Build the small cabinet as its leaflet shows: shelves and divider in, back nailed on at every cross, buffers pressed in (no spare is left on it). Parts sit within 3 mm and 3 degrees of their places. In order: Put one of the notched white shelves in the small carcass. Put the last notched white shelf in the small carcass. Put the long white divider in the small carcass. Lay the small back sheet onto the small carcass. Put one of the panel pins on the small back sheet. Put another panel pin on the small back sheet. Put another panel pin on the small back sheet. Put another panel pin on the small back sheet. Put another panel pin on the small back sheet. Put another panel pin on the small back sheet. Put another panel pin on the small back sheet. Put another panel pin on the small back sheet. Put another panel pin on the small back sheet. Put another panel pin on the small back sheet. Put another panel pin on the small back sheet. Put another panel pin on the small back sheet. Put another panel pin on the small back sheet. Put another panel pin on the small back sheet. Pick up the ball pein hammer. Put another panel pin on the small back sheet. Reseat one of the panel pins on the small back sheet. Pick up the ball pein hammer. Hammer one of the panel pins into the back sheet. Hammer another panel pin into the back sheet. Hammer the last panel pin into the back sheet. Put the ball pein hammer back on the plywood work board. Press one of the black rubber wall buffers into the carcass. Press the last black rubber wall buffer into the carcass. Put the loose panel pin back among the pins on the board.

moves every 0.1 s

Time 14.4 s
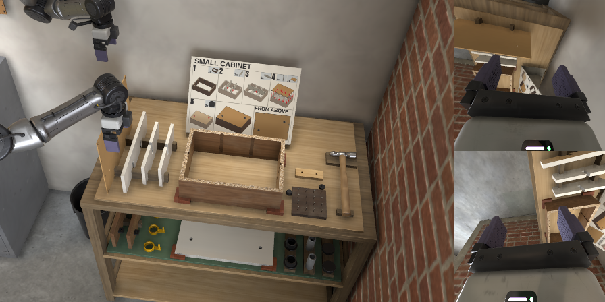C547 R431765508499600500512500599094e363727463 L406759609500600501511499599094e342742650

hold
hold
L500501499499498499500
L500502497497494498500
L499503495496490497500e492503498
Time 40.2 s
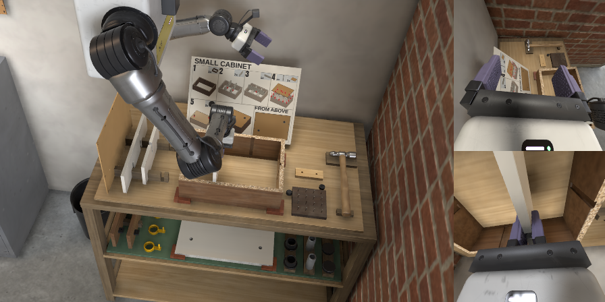C547 R508821549499600499401499511012e493745474 L544748602586544476470505405094e425744620

R501505500
R501505500
R501505500
R501506500
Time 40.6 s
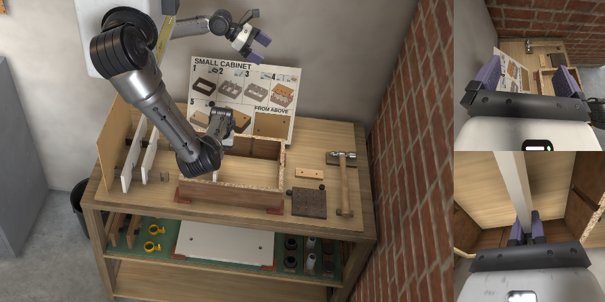C547 R508824549499600499401500511012e492746475 L544748602586544476470505405094e425744620

R501506500
R501505500
R500505500
R500505500
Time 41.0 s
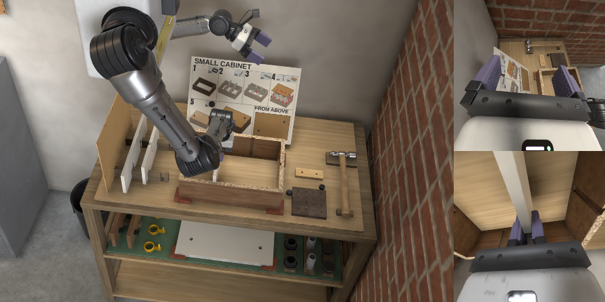C547 R508826549500600499401500511012e491746476 L544748602586544476470505405094e425744620

R500506500
R501506500
R501506500
R501505500
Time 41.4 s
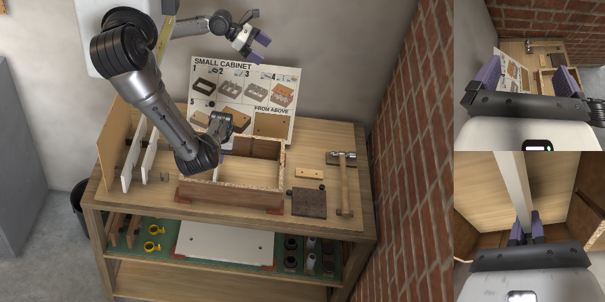C547 R508828549500600499401500511012e491746477 L544748602586544476470505405094e425744620

R501505500
R501505500
R501506500
R501506500
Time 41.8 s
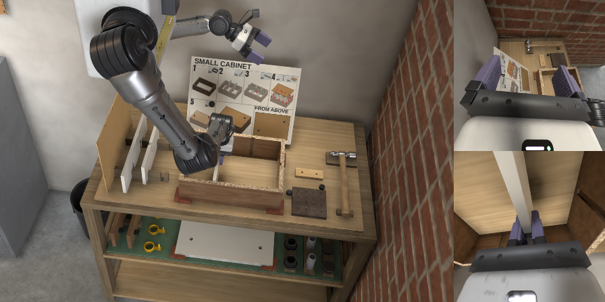C547 R508831549500600499401500511012e490747478 L544748602586544476470505405094e425744620

R501506500
R501505500
R501505499
R501505500
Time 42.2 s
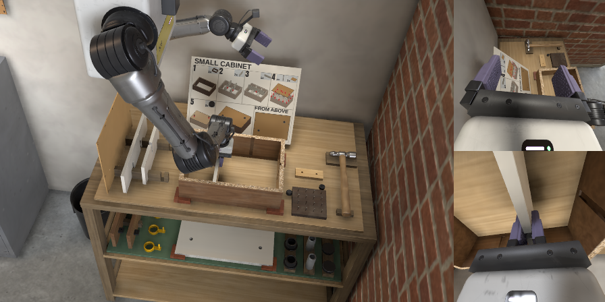C547 R508833549500600499401500511012e489747480 L544748602586544476470505405094e425744620

R501505500
R500499500
hold
hold
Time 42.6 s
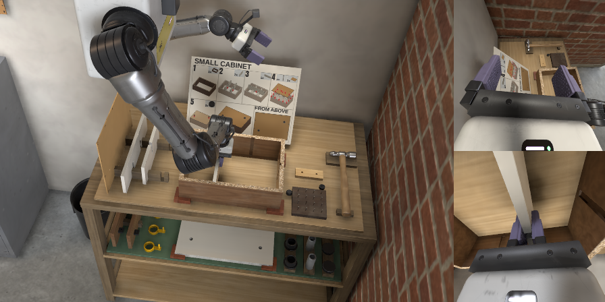C547 R508833549500600499401500511012e489747479 L544748602586544476470505405094e425744620

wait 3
R500500500500500500514
R500500500500500500503
R500500500500500500518
hold
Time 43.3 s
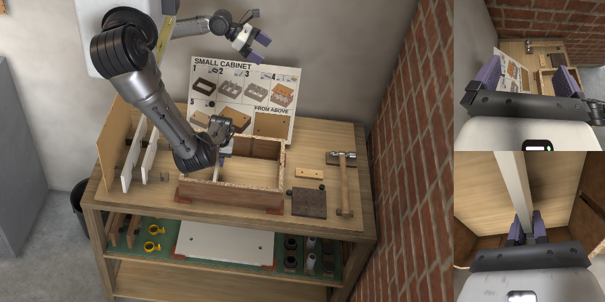C547 R508833549500600499401500511017e489747480 L545748602586544476470506405094e425744620

hold
hold
hold
hold
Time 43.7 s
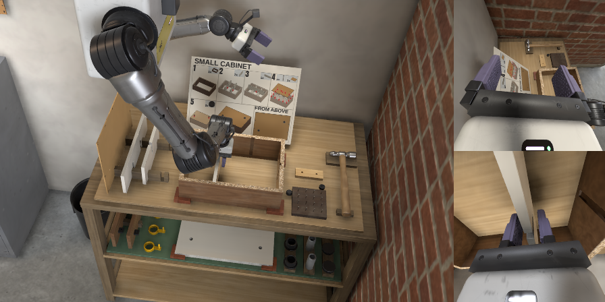C547 R508833549500600499401500511030e489747480 L545748602586544476470505405094e425744620

hold
hold
R500489500
R499478500
R495467501500500500504
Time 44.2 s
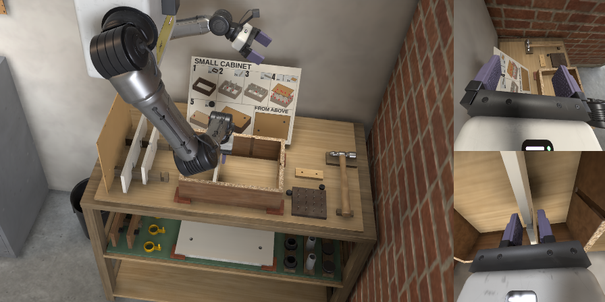C547 R507827549500600499401500511030e490747477 L545748602586544475470505405094e425744620

R487464503
R473470506
R463480508
R454491510500500500505
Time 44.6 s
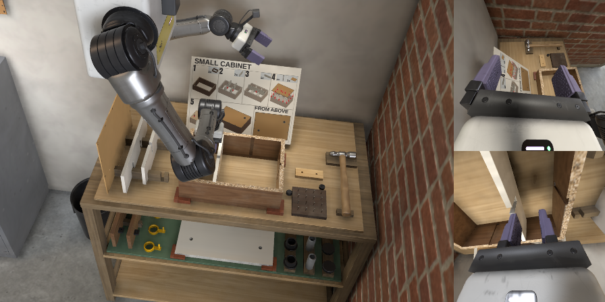C547 R496816552500600500401500511035e489748473 L545748602586544475470505405094e425744620

R452497511e482508507
R451500511
R453499511
R452499511
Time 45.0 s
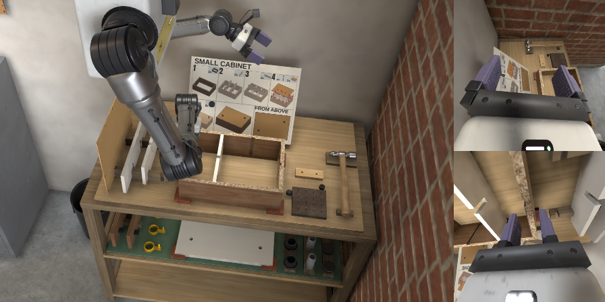C547 R476816556500600500401500511035e480751475 L545748602586544476470505405094e425744620

R452500511500500500503
R452500510
R452501510500500500496
R454506510e476505514
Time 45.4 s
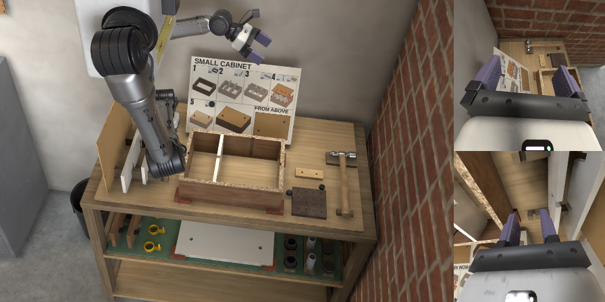C547 R457816561500600500401500511038e469754480 L545748602586544476470505405094e425744620

R457511510
R468514507500500500506
R478513504500500500514
R490508501
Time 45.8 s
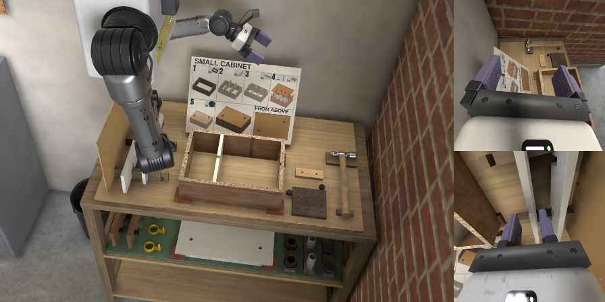C547 R445821563501600499401501511034e461755485 L544748602586544476470505405094e425744620

hold
hold
R501500500500500501503
R500500500500500501491
